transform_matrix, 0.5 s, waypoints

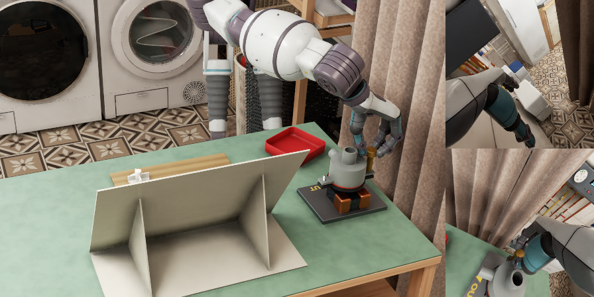R 851 156 140, 1 0 -100, -18 98 0, 16, tips 23 40 153, 34 76 154, 8 76 153. L 572 776 199, 0 0 -100, -100 0 0, 119, tips 21 13 152, 30 -130 154, 6 -130 154. Camera 2231 -367 1035, -84 11 -53, 11 99 2
right matrix: -0.983 -0.182 0.006 0.851 -0.182 0.983 -0.001 0.156 -0.006 -0.002 -1.000 0.140; gripper: 0.016; thumb: 0.023 0.040 0.153; index: 0.034 0.076 0.154; middle: 0.008 0.076 0.153
left matrix: 0.000 -1.000 0.000 0.572 -1.000 0.000 0.000 0.776 0.000 0.000 -1.000 0.199; gripper: 0.119; thumb: 0.021 0.013 0.152; index: 0.030 -0.130 0.154; middle: 0.006 -0.130 0.154

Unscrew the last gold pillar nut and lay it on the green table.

right matrix: -0.999 0.032 -0.003 0.852 0.032 0.999 -0.002 0.157 0.003 -0.002 -1.000 0.143; gripper: 0.002; thumb: 0.021 0.044 0.152; index: 0.034 0.074 0.153; middle: 0.008 0.074 0.152
